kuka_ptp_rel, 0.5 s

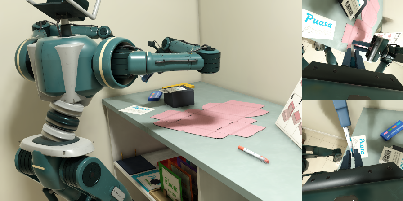R joints 83 49 -80 112 110 -57 -33, 422 -49 964, 0 70 -71, 100 0 1, 12. L joints 113 42 -107 110 131 -44 52, 425 17 1016, 1 -71 -71, 0 -71 71, 12. Torso joints 330. Base. Camera -1059 -1162 1338, 78 57 -25, 58 -81 -8

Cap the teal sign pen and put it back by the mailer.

R: GRIP(0.0)
L: PTP_REL {A1 0.31, A2 0.88, A3 0.48, A4 0.08, A5 0.39, A6 -1.05, A7 -0.26}
L: GRIP(0.0)
